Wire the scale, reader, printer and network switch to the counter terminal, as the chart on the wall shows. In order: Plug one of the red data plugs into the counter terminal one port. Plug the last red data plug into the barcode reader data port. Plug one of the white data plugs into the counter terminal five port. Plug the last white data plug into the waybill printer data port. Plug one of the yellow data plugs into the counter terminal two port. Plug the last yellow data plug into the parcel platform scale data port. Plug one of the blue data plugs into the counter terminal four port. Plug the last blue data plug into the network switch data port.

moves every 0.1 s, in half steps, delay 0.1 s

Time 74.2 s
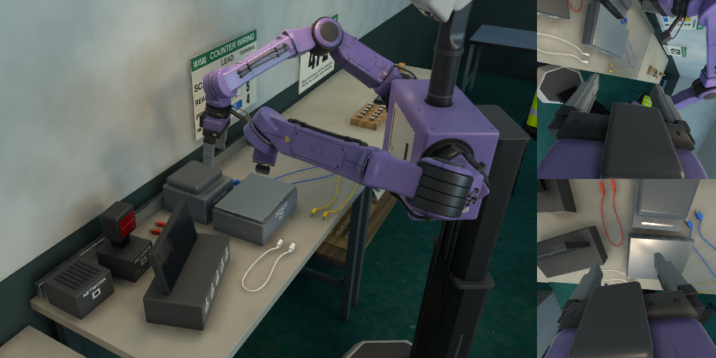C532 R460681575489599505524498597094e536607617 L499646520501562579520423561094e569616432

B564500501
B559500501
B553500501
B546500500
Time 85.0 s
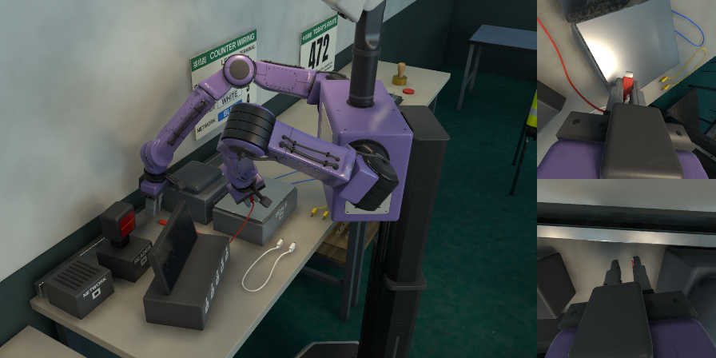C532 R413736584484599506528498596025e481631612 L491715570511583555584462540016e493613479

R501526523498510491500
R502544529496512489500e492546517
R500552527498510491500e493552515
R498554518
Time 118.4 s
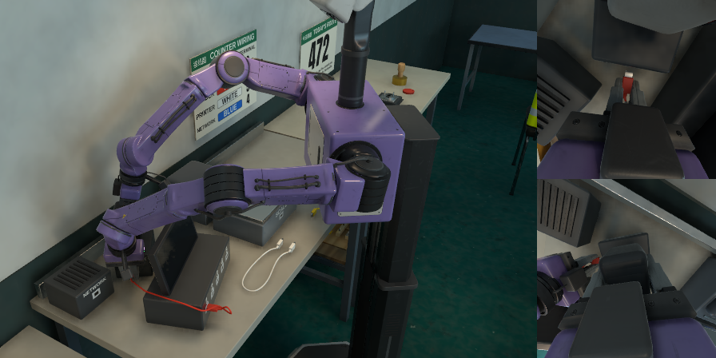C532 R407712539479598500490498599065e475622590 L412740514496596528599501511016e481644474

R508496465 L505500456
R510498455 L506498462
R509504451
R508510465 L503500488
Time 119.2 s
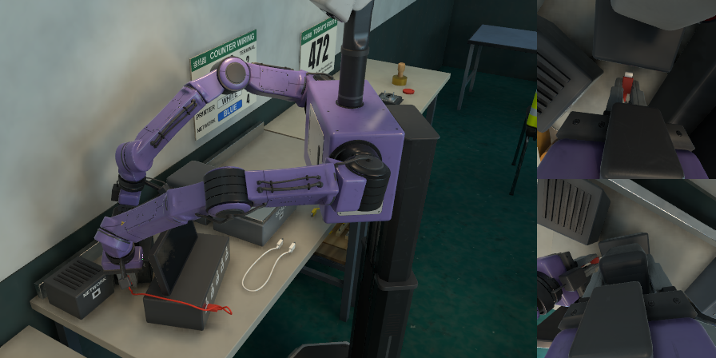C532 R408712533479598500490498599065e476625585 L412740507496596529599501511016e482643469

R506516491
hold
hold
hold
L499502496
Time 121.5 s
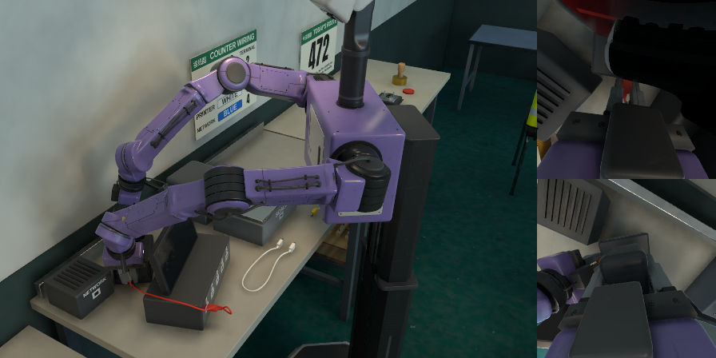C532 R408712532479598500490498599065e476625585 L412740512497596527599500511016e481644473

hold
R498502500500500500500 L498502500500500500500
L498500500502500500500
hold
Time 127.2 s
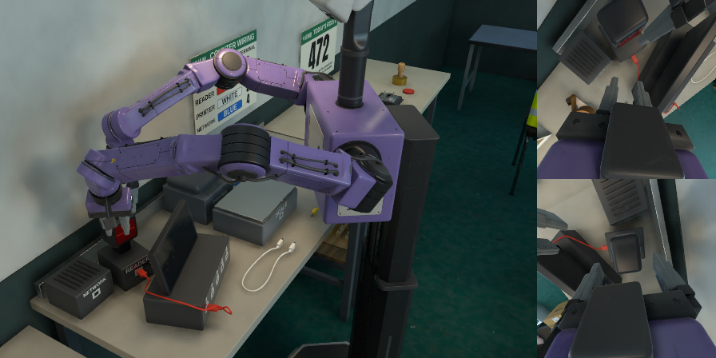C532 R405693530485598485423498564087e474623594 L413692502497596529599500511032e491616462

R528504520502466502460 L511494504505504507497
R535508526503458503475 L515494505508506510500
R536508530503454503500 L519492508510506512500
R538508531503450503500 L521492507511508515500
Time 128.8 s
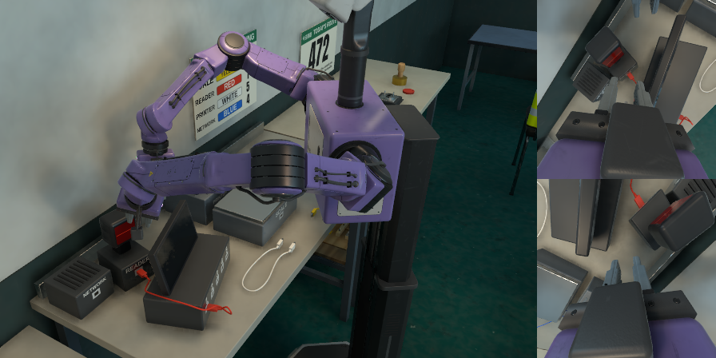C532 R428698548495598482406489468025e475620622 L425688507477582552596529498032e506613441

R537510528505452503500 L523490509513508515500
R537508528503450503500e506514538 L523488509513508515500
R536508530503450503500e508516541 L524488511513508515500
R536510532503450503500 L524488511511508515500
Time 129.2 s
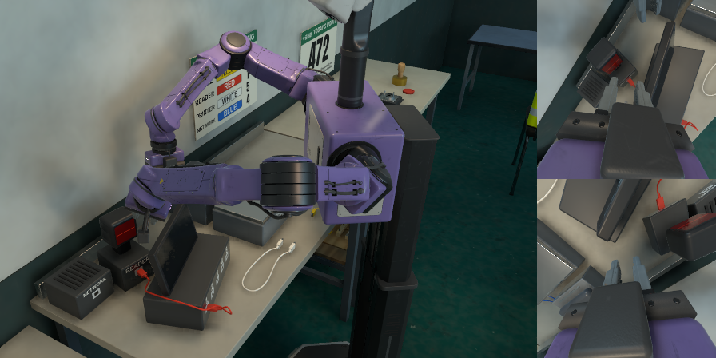C532 R433700553497599483419488443025e476621628 L429686508472576559593537496032e510616435

R538510533503452503500 L524490511511508515500
R538510531503452503500 L523490509513508515500
R536510530503452503500 L523492509513510515500
R536510530503450503500 L525490509513510515500
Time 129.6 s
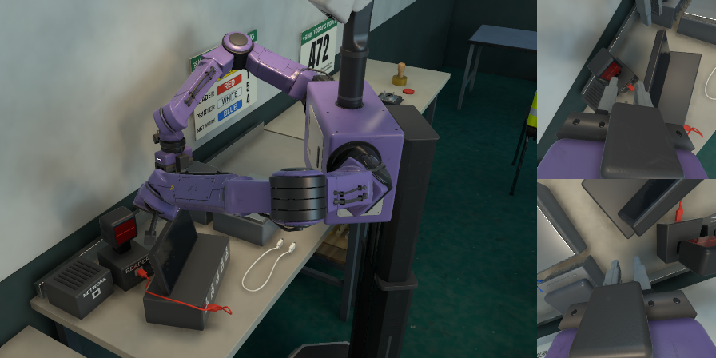C532 R439701558500599485438488423025e478623634 L433684510469569565589545495032e514619430

R536510530505450503500 L525490509513508515500
R536510530505450503500e511514533 L525488509513508515500
R536508530503452503500 L525488509513508515500
R536508530503450505500 L527488510513508515500
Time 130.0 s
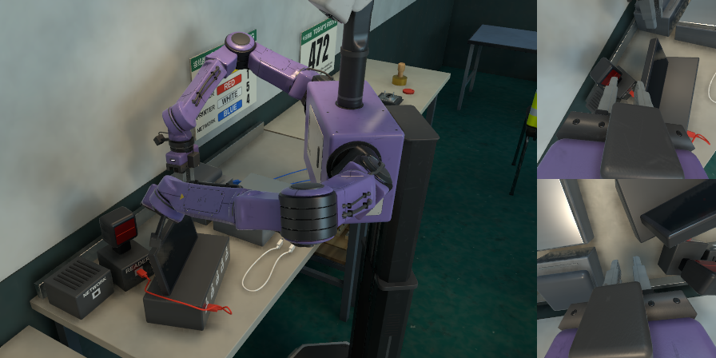C532 R445703563502599487462489408025e480624640 L436683511466561572585553494032e518624425

R534508530503452503500 L527490508513508515500
R534508530503450503500 L527488508513508515500
R536508530505450503500 L527490508511510515500
R536510530503450503500 L525488507513508515500
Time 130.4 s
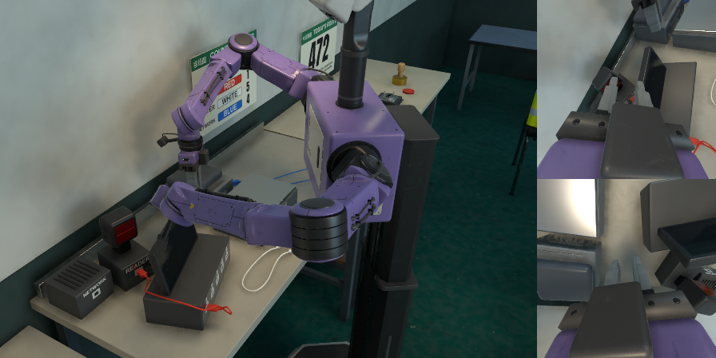C532 R450704568503599490489490401025e482627645 L441681513465553577580560495032e523629421

R536510530505452505500 L525490509513508515500
R536510530503452503500e516518530 L525490509513508515500
R537508528503452503500 L525490509513510515500
R539508529503450503500 L525488507513508515500
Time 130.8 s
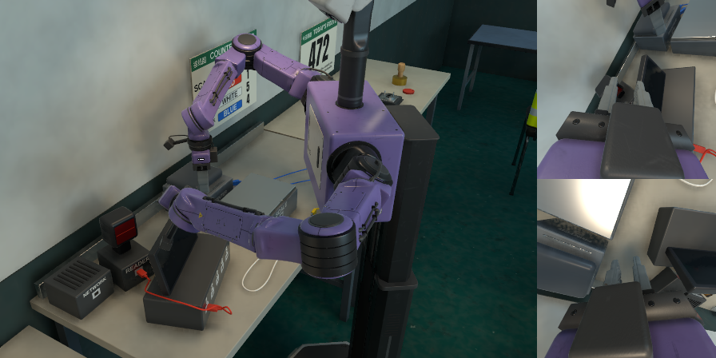C532 R456706573503600493516492402025e485628650 L445679514465545582574567495032e527635418

R536508530505450503500 L525488507513508515500
R536510532505450503500 L525488507511508515500
R534510534505452503500 L523490507512508513500
R534510534503452503500 L519492506510506512500
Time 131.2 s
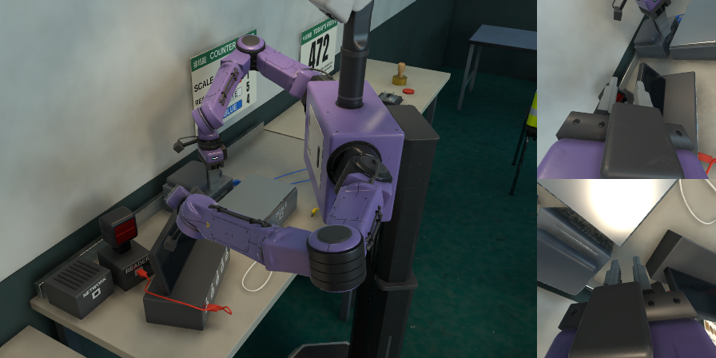C532 R462707577502600496543495410025e488630654 L448678515465536587568573497032e530640416

R531508529503458503500 L515494505508506510500
R526506524503464503500 L511494504507504508500
R517504514 L509496504
R509502506500488500500
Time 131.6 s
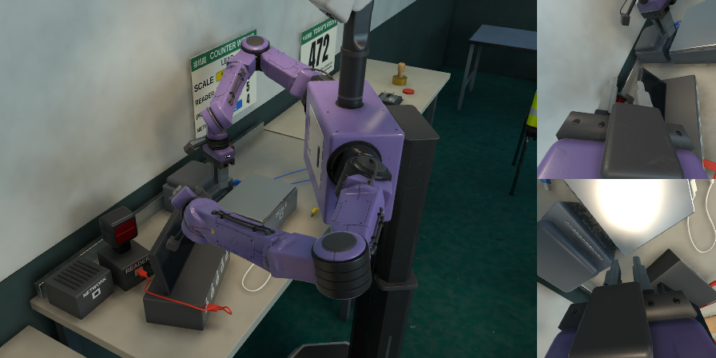C532 R467709582501600498563498422025e491632659 L451677516466530589564577498032e533643415

R502502502500496500500 L502500500
R500500500
Re500508502
hold
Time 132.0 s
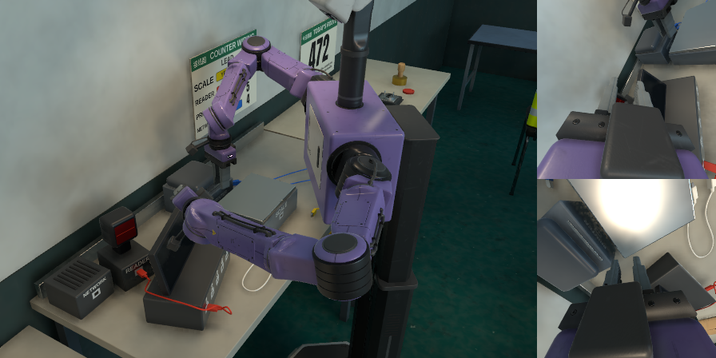C532 R467709582501600498565498424025e492633660 L451677516466529589564577499032e533643415

hold
hold
hold
B497500503
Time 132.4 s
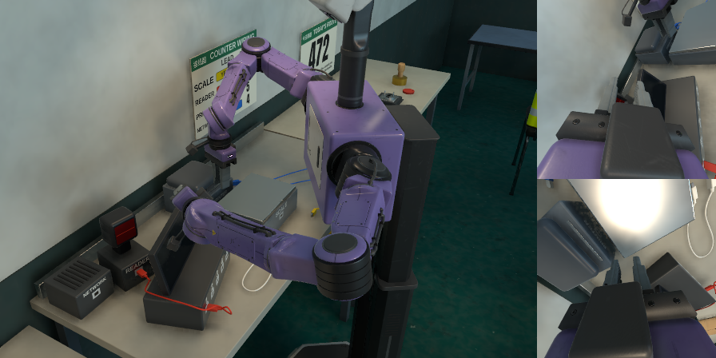C532 R467709582501600498565498424025e492634660 L451677516466529589564577499032e533643415

B488500510
B476500518
B463500523
B452499528
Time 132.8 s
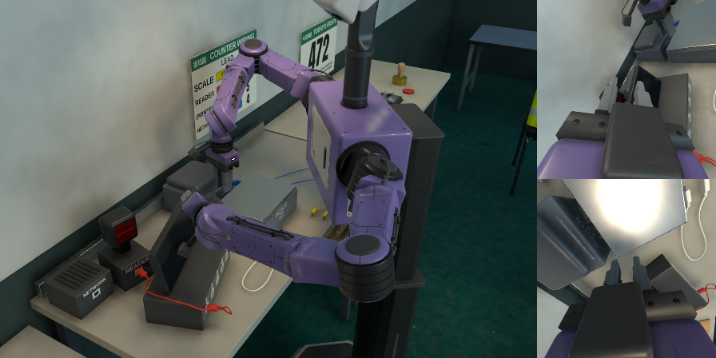C532 R471709578502600498569497428025e492634657 L458677511461530587564577502032e544643414

B443499537
R504498501 L506498501 B438499543
B436499546
B436499549
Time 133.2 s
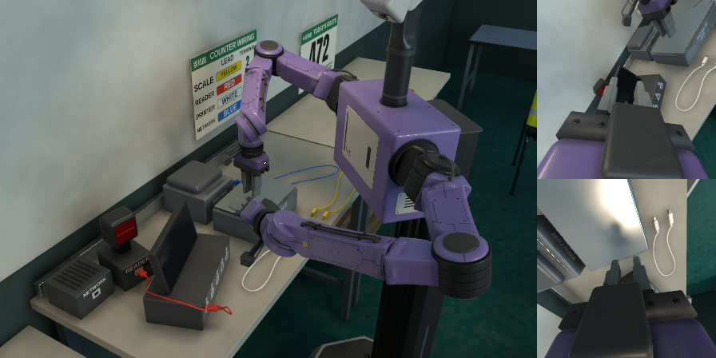C532 R496709569502600499579498439025e505634650 L494677501449529581562577511032e594643418

B438499548
B443499545
B451500540
L496500501 B462500531
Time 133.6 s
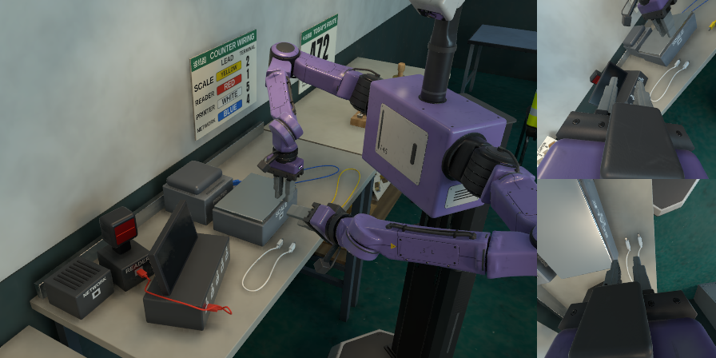C532 R516708564501600499586498449025e513634646 L522676497440529574560577519032e626643425

R494504501 B474501523
B487501512
L490504500
hold
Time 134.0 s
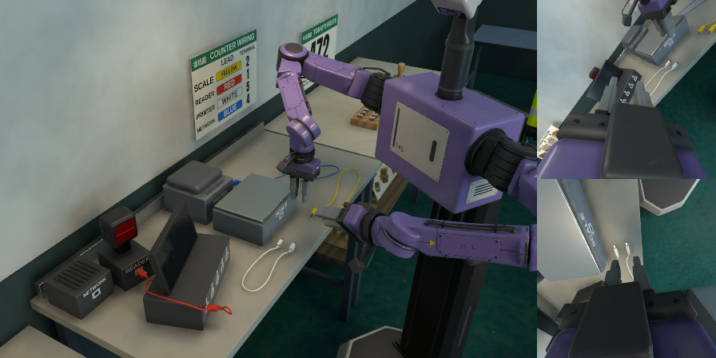C532 R525708563501600499588498453025e519634645 L534676496436529571559577522032e646643431

hold
R502498502
hold
hold
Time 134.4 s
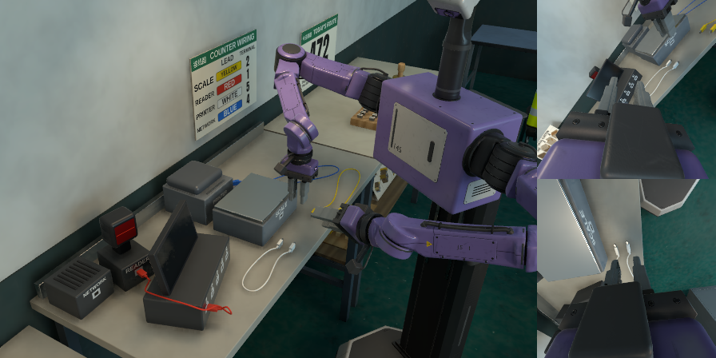C532 R524709563502600499588498453025e519634644 L533677496436529571560577522032e646643431

hold
hold
B500500500
hold
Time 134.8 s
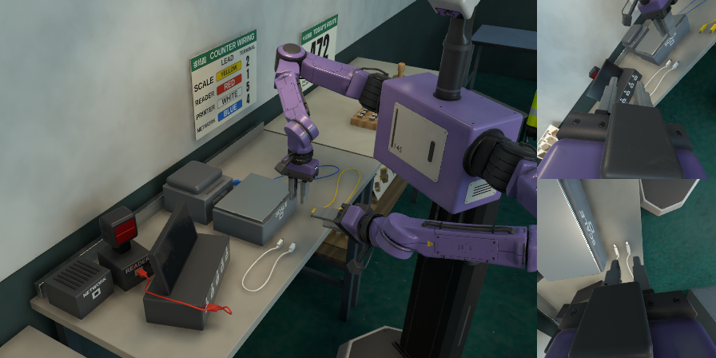C532 R524709563502600499588498453025e519634644 L533677496436530571560577522032e646643431

hold
hold
hold
R498532498
R499566496
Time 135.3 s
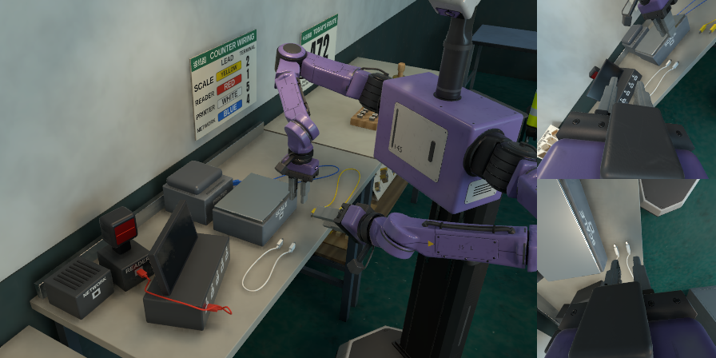C532 R524709563502600499588498453025e519634644 L533677496436529571560577522032e646643431

R499608496
R501628496e480556469
R500628500e483558474
R502610500e487554475
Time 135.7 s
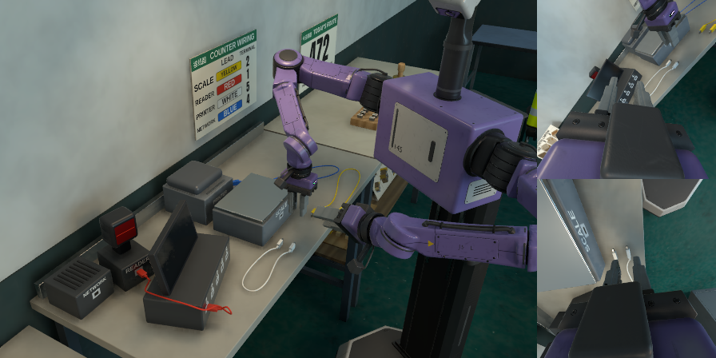C532 R524722562502600499588498453025e517639641 L533677496436530571560577522032e646643431

R502572502e493534484
R502538500498498502500e497520493
Re500508500
hold
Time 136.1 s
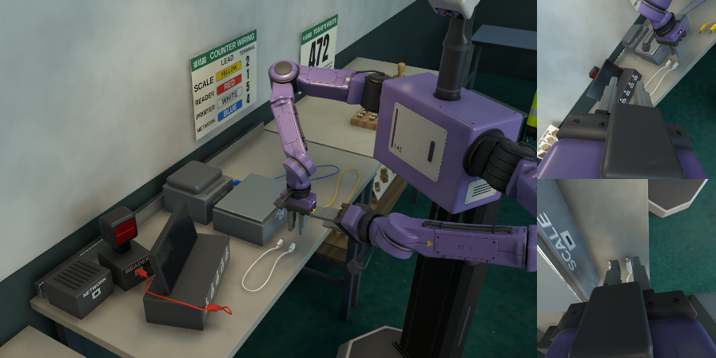C532 R524736562502600499588498453025e515645637 L533677496436530571560577522032e646643431

R500500500500500500500
hold
hold
hold
R500522502500498500500
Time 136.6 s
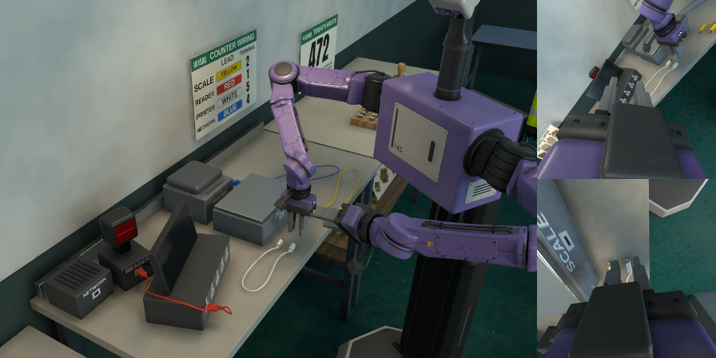C532 R524737562502600499589498454025e515646637 L533677496436529571560577522032e646643431

R498544502
R499562504500496500500
R500562502500496500500e497534487
R502546502500496500500
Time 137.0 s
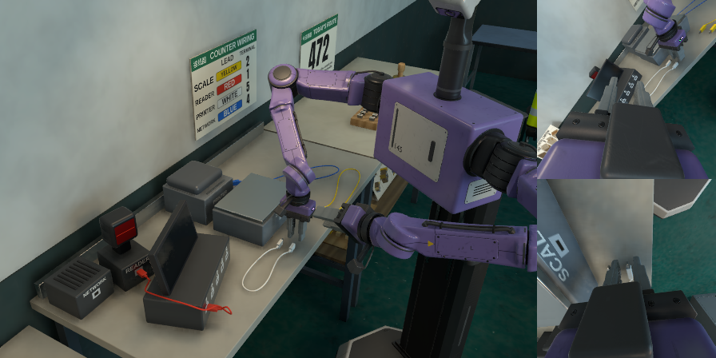C532 R524744563502600499589498455025e514648636 L533677496436530571560577522032e646643431

hold
hold
hold
hold
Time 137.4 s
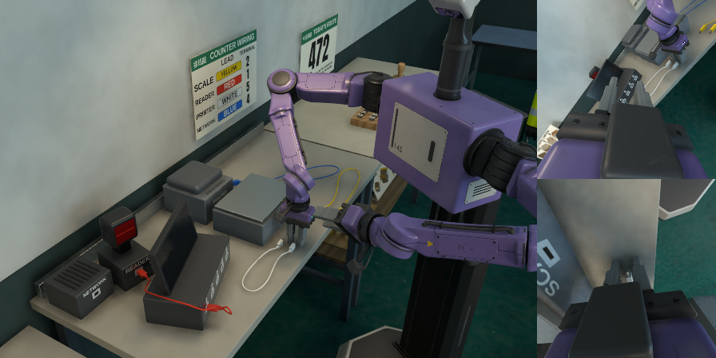C532 R524748563502600499590498456025e514651635 L533677496436529571560577522032e646643431

R500500500500500500476
hold
hold
hold
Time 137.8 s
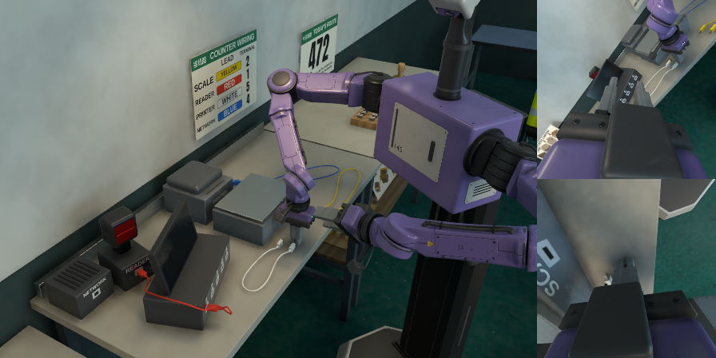C532 R524748563502600499590498456004e514652635 L533677496436529571560577522032e646643431

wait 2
R497468495500500498500 L492516509
R495438487501500494500 L484534519
R486416462506498481500 L470556532
R478414440511496468500e485466448 L462570543
R472418420514496456500e481476418 L458582550
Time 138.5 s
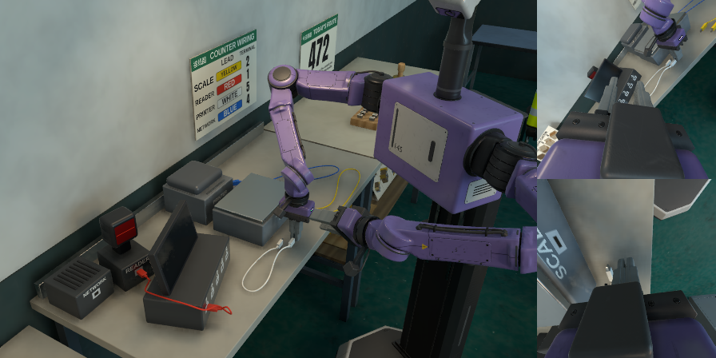C532 R523741561505600500590496456004e514648635 L531681498436529571560577522032e642644431

R470422410514496452500e483490400 L458588552
R469428405513496450500 L458592552
R471432406513496450500 L456592554498500500500
R471432408513496450500 L456590554
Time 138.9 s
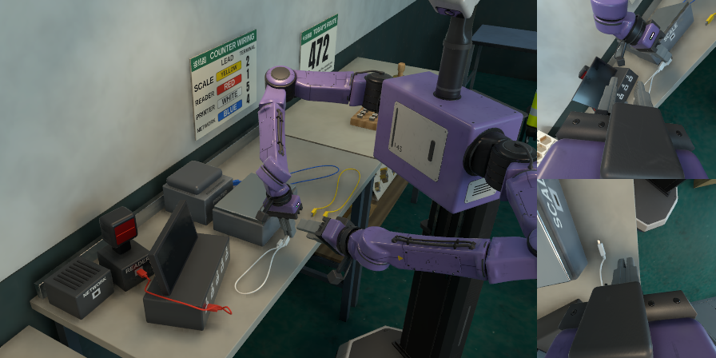C532 R518728548529595509587477457004e511645620 L524694506436530571560577522032e630651431

R472432412513496452500 L456584552
R472438420512496455500 L464572545
R478448434510498463500 L472558535
R485466458505498477500 L483536521
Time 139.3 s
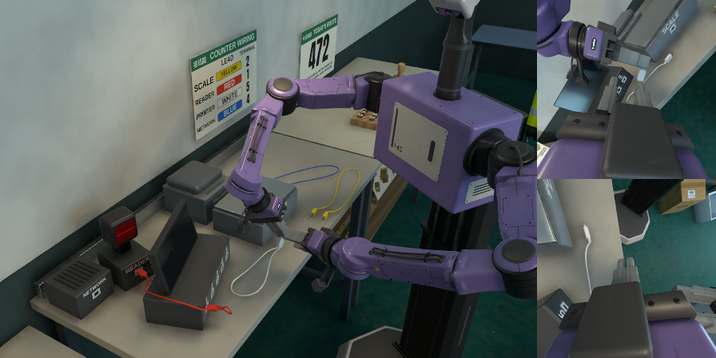C532 R513718534553583517579458456004e512646599 L517708515437530571560577521032e619661435

L492518510
R497494493501500496500
hold
R500500500
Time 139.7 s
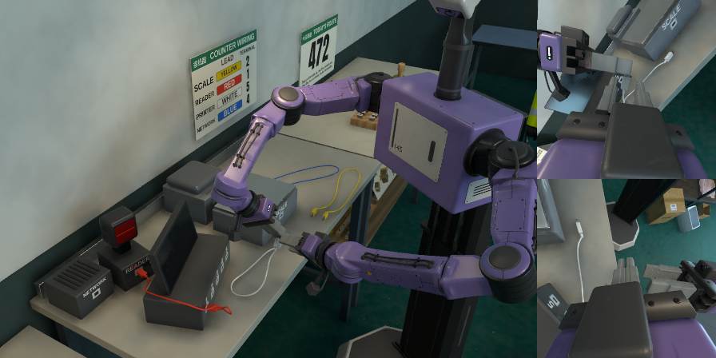C532 R511714528561577519575451456004e515647589 L515713518436530571560577521032e616665437

hold
hold
L486510507
L470522516
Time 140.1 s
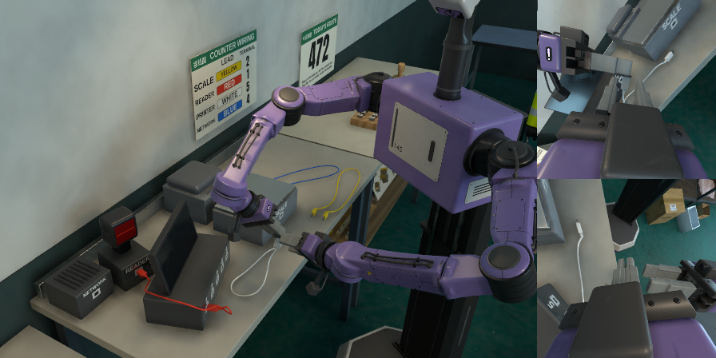C532 R511714528562576519575451456004e515648589 L515713518436530571560577521032e616665437

L460530524
L458532524
L470522516500500502500
L486512509
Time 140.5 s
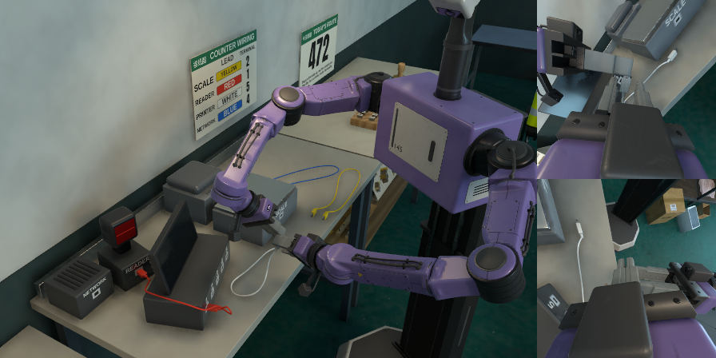C532 R511714528562576519575451456004e515648589 L510717521436530571560577521032e610669440

hold
hold
hold
L500500500500500500468
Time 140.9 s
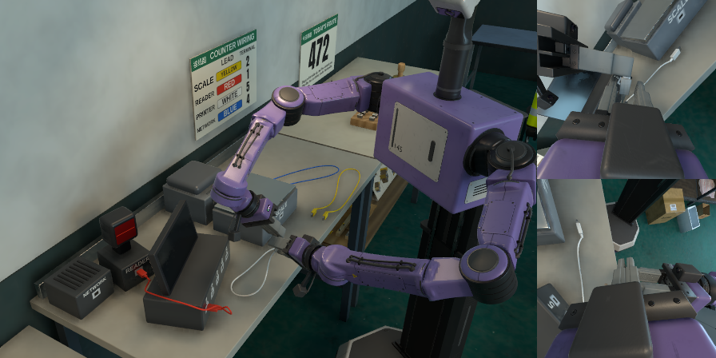C532 R511714528562576519575451456004e515648589 L508718522436530571559578521032e609671442

hold
hold
hold
hold
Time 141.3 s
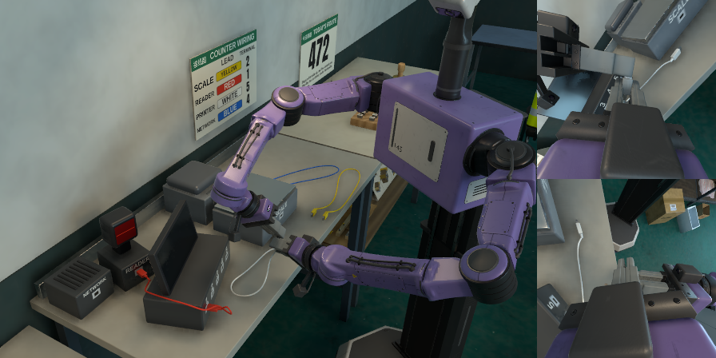C532 R511714528562576519575451456004e515648589 L508718521436530571559578521016e609671442

hold
R498498500500500500517
hold
hold
hold
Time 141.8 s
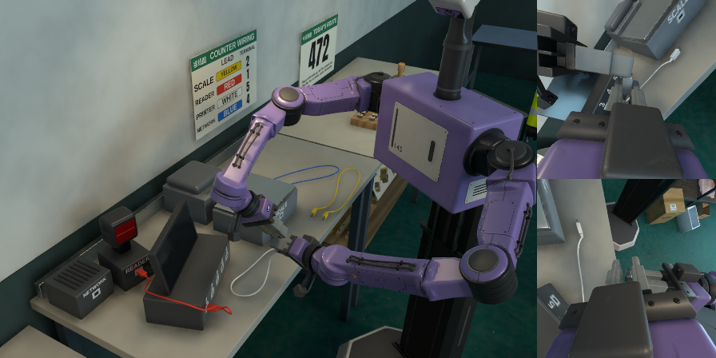C532 R511714528562576519575451456021e515648589 L508718522436530571559578521016e609671442

R492488498
R475466493
R467460503498500510503 L489500494501498496500
R474476525495500522500 L476498480500494492500
